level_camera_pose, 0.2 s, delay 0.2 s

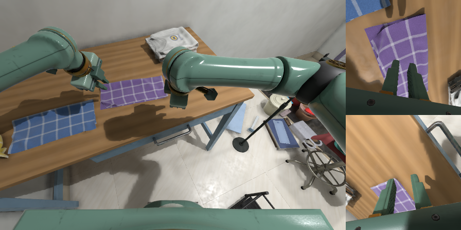R 19 385 323, -2 91 41, -13 40 -91, 27. L -261 384 387, 7 93 37, 17 -38 91, 16. Base. Head 0 57. Camera 1275, 0 84 54, 100 0 0
R505596331498591541487540409027 L435596347507593537517462591016 B500500500 E500500

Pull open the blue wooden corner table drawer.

R508598319482591537505538408027
